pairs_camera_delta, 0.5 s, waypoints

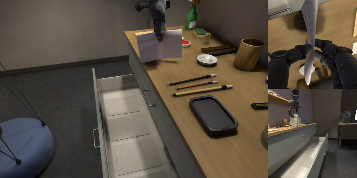R 117 -238 782, 20 64 75, 8 -77 63, 0, tips 0 -12 176, 15 10 178, -15 10 178. Camera 890, -2 -79 -61

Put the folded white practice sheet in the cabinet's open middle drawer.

position x=-20 y=+12 z=+1 rotation rx=+17.2 ry=+27.9 rz=+9.7 grip=+1 thumb thumb_x=+0 thumb_y=+0 thumb_z=+0 index index_x=+0 index_y=+0 index_z=+0 middle middle_x=+0 middle_y=+0 middle_z=+0
